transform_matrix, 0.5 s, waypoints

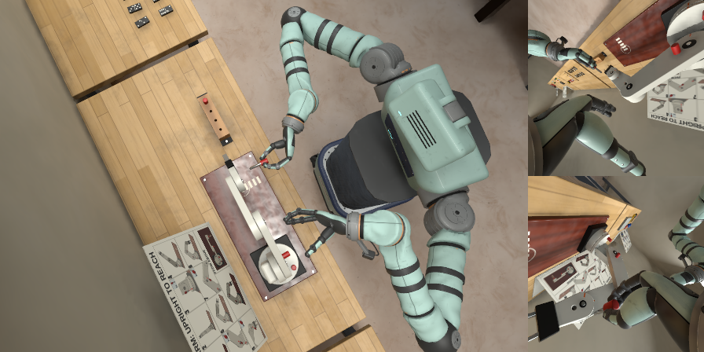R 519 -89 1005, 99 13 -9, -13 99 4, 9, tips 12 28 104, 18 51 105, 3 49 104. L 518 134 1176, 99 15 0, -13 84 53, 81, tips 13 11 103, 18 -89 104, 3 -90 105. Base. Camera 591 94 2055, -5 -14 -99, -94 34 0
right matrix: -0.094 -0.130 0.987 0.519 0.033 0.991 0.133 -0.089 -0.995 0.045 -0.089 1.005; gripper: 0.009; thumb: 0.012 0.028 0.104; index: 0.018 0.051 0.105; middle: 0.003 0.049 0.104
left matrix: -0.079 -0.129 0.989 0.518 0.527 0.837 0.151 0.134 -0.846 0.532 0.002 1.176; gripper: 0.081; thumb: 0.013 0.011 0.103; index: 0.018 -0.089 0.104; middle: 0.003 -0.090 0.105
base: 0.000 0.000 0.000

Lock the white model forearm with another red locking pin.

right matrix: -0.006 -0.179 0.984 0.511 0.005 0.984 0.179 -0.005 -1.000 0.006 -0.005 1.035; gripper: 0.000; thumb: 0.013 0.036 0.102; index: 0.018 0.044 0.103; middle: 0.004 0.047 0.104
left matrix: -0.078 -0.128 0.989 0.518 0.527 0.837 0.150 0.135 -0.846 0.533 0.002 1.176
